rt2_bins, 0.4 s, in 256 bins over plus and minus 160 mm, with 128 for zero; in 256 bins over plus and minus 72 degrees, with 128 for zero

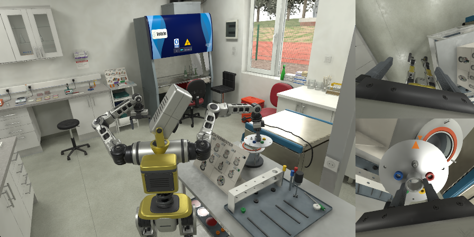R 354 -630 273, -5 -16 -99, 95 -31 0, 42. L 407 165 373, 0 0 -100, 0 -100 0, 110. Base. Camera -976 -141 1004, 92 3 -39, 1 -100 -7

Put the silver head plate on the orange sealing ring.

0 175 128 121 129 129 179 179 128 128 128 128 128 128 0 128 128 128
